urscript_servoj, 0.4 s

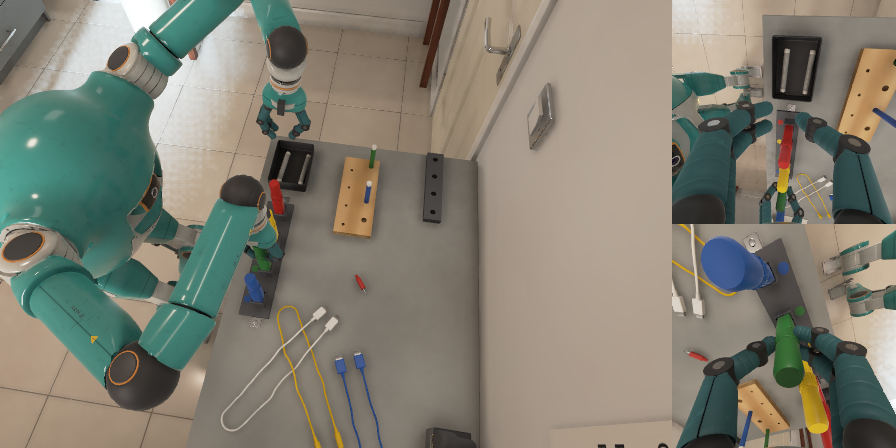R joints 126 62 -74 116 106 -91 -77, 440 -92 114, 0 0 -100, -94 35 0, 15, tips 0 -15 145, 12 18 146, -12 16 146. L joints 143 75 -87 109 -57 97 65, 435 174 195, -13 0 -99, 99 0 -13, 25, tips 0 22 145, 12 -20 146, -12 -21 146. Torso joints 331. Base. Camera 639 -433 948, -6 46 -89, 99 15 2
servoj([2.2031, 1.0784, -1.2902, 2.0175, 1.8429, -1.5952, -1.3370]) # right
rq_move(225) # right
set_thumb([0.000, -0.015, 0.145]) # right
set_index([0.012, 0.018, 0.146]) # right
set_middle([-0.012, 0.016, 0.146]) # right
servoj([2.5011, 1.3072, -1.5197, 1.9009, -0.9904, 1.6900, 1.1401]) # left
rq_move(205) # left
set_thumb([0.000, 0.022, 0.145]) # left
set_index([0.012, -0.020, 0.146]) # left
set_middle([-0.012, -0.021, 0.146]) # left
set_torso([0.331])
set_base([0.000, 0.000, 0.0000])

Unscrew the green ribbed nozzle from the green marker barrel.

servoj([2.1639, 1.0588, -1.2307, 2.0117, 1.8249, -1.6400, -2.2257]) # right
rq_move(254) # right
set_thumb([0.000, 0.011, 0.131]) # right
set_index([0.012, -0.005, 0.137]) # right
set_middle([-0.012, -0.003, 0.138]) # right
servoj([2.5027, 1.3077, -1.5190, 1.9008, -0.9894, 1.6916, 1.1404]) # left
rq_move(206) # left
set_thumb([0.000, 0.021, 0.145]) # left
set_middle([-0.012, -0.021, 0.147]) # left
